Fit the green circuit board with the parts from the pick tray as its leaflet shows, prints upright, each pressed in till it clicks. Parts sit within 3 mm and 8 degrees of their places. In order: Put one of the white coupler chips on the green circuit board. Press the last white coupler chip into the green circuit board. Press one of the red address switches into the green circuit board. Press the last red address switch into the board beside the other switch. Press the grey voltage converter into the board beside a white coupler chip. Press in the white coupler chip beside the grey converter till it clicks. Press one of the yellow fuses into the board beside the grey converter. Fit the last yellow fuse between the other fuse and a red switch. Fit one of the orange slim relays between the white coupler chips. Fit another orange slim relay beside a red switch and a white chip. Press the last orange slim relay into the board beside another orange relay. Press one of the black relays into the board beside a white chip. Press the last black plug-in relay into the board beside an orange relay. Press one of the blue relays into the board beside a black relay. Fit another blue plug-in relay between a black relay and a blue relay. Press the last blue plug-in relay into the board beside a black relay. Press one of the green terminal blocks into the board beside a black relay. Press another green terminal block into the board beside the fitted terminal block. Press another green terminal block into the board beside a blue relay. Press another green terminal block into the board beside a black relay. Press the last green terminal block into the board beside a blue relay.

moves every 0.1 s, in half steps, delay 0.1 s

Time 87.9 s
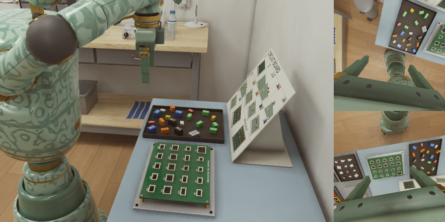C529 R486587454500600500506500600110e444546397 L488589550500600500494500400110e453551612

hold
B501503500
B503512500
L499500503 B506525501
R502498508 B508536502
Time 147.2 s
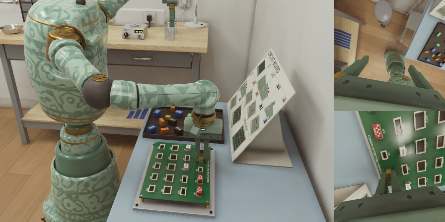C529 R525657451501600499401501513011e454595442 L506589616500600500496500400110e469551677

R499502498
R497498499
R500496500
R500494500
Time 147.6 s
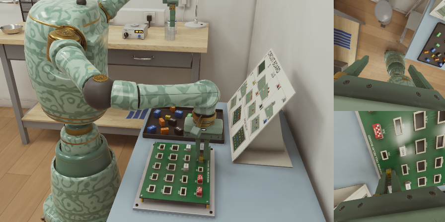C529 R525657451500600499401501513011e454595442 L506590616500600500496500400110e469551677

hold
hold
R497494499502500499510
R497494499500500500509
R498496501
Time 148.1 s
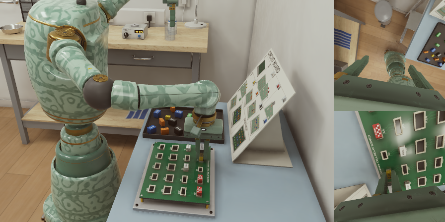C529 R525656451500600499401501513021e454594442 L506589616500600500496500400110e469551677

hold
R500494500
R498482501
R494472511500490500500
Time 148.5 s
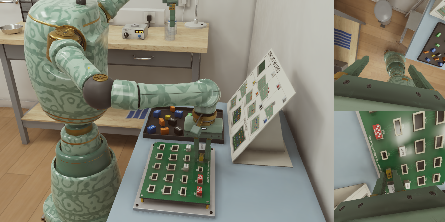C529 R525655451500600499401500513020e455594442 L506589616500600500496500400110e469551677

R488470532500474500500
R480476556500460500504
R472480577500456500500
R465488591501454502500
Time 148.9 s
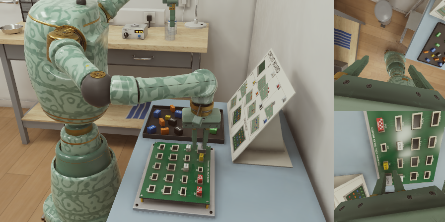C529 R523650457501600499400500496023e454592441 L506589616500600500496500400110e469551677

R463492599501454502500
R462496604501454502500
R463498606501454502500
R461502606501454502500
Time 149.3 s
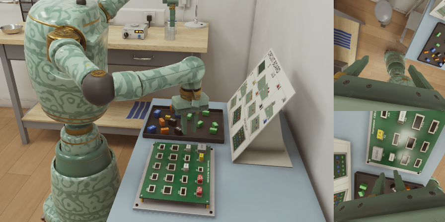C529 R516648478500600499407500463024e455591441 L506589616500600500496500400110e469551677

R461506606501454502500
R463508606501454502500
R462510604500454500500e544502537
R465512596500454500500
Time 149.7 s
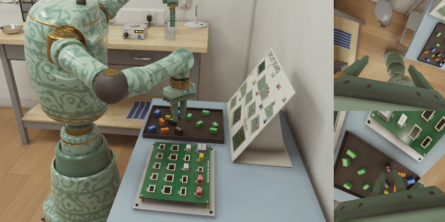C529 R509649501500600498425499434024e462592447 L506589616500600500496500400110e469551677

R469514585501456502500
R475516569503458501500
R481518553503462501500
R486516537500470500500
